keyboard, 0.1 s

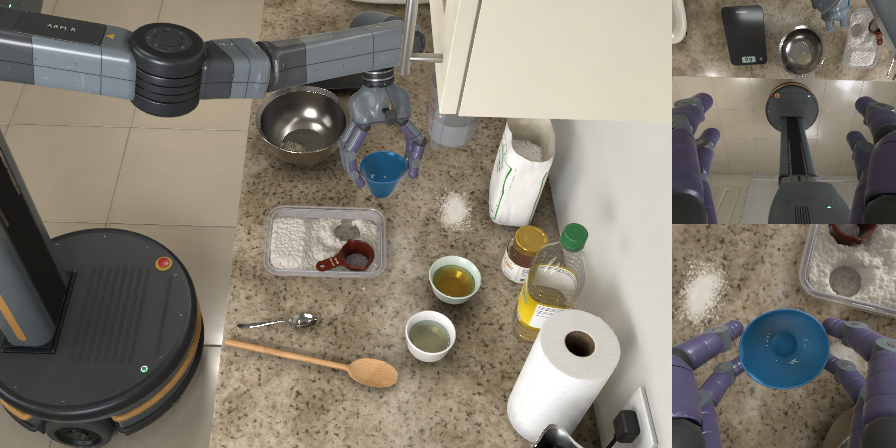R 117 1119 995, 10 91 -40, -97 0 -24, 85, tips 22 -53 176, 22 51 176, -22 50 176, -22 -50 176. L -111 646 1189, 0 100 0, -2 0 -100, 151, tips 22 88 176, 22 -88 176, -22 -88 176, -22 88 176. Camera 2087, 2 79 61, 100 -2 0

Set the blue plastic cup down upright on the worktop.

R> z29 thumb 0 2 0
